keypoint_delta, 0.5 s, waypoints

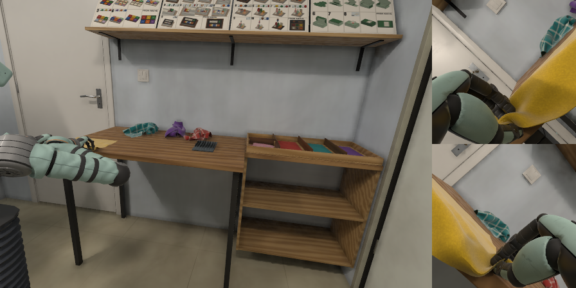R -615 347 1019, 10 75 65, 11 -66 75, 0, tips 8 37 102, 16 41 105, 3 46 105. L -812 354 1050, 10 75 65, -11 66 -74, 13, tips 12 -26 105, 18 -52 105, 4 -52 105. Base. Camera 1158, 2 27 96, 100 -6 0

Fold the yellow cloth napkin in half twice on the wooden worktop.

R500500500t507514494i501489495m500494497 L500503499500503497501496505t500503500i500496500m500497500
